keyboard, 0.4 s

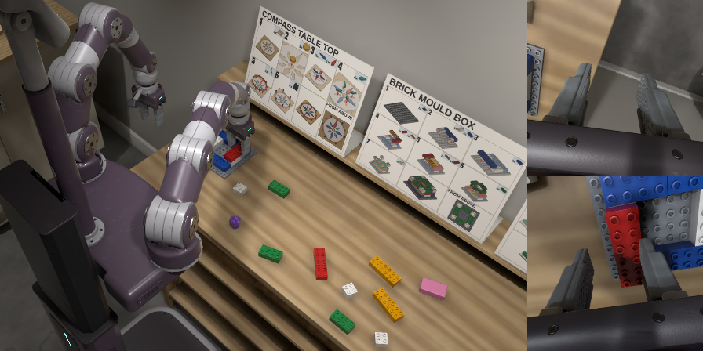R -51 1377 1345, 0 100 -1, -75 1 66, 48. L -328 1317 1409, 0 100 -1, -85 1 53, 48. Base. Camera 1448, 2 75 66, 100 -2 0

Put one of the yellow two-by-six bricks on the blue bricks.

R> d60 r6 s50 e11
